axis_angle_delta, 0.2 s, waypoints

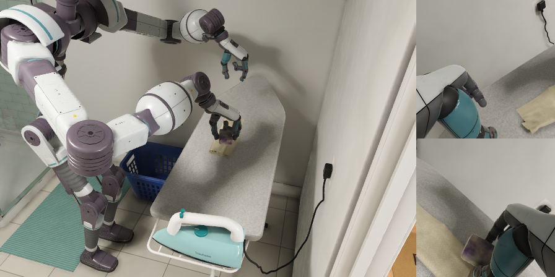R 684 -14 970, 0 0 -100, 97 23 0, 29, tips 22 24 153, 22 91 155, 9 56 79. L 643 301 1068, 0 0 -100, -100 0 0, 27, tips 22 -25 153, 22 -91 154, 9 -54 93. Camera 911 -1093 1755, -22 78 -59, 96 28 1

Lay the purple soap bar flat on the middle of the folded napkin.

right position: -1.0 5.5 -0.5; rotation: 0.00 0.00 -1.00 6.0; gripper: 1.4; thumb: 0.1 1.3 -0.2; index: 0.2 -1.4 -0.2; middle: 0.0 0.0 0.0
left position: 0.0 0.0 0.1; rotation: -0.77 -0.58 -0.27 0.1; gripper: 2.7; thumb: 0.0 0.1 0.1; index: 0.0 0.1 0.0; middle: -0.1 0.0 0.1
